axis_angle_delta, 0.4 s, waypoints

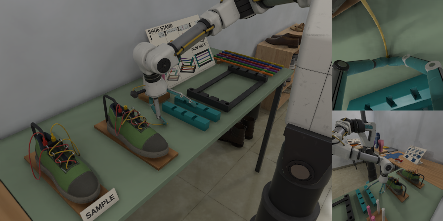R 508 -190 818, -9 -20 -97, 48 -87 14, 83, tips 0 -5 200, 4 3 198, -116 67 180. Camera -10 487 1419, 51 -67 -54, -80 -61 1

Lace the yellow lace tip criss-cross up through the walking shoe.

position: 0.1 -0.6 3.4; gripper: 8.1; thumb: 0.0 0.6 -0.2; index: -0.6 -0.9 -0.4; middle: -0.1 0.0 0.1
